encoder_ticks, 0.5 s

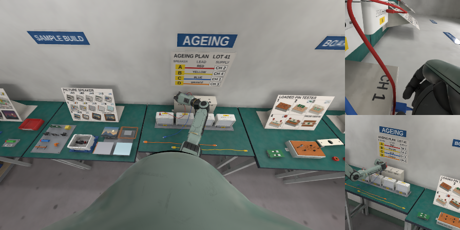R joints 24 28 66 73 -67 -142, 797 -88 966, 88 7 -47, 4 98 21, 14, tips 22 33 129, 23 80 131, 8 52 87, -14 49 78. Torso joints 706. Base. Camera 103 -1 1676, 58 -1 -81, -2 -100 0
2316,2366,2797,2877,1288,435,14,22,33,129,23,80,131,8,52,87,-14,49,78,706,0,0,2048

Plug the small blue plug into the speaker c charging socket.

2320,2352,2826,2873,1281,449,17,22,31,129,23,82,130,8,52,89,-14,48,80,706,0,0,2048
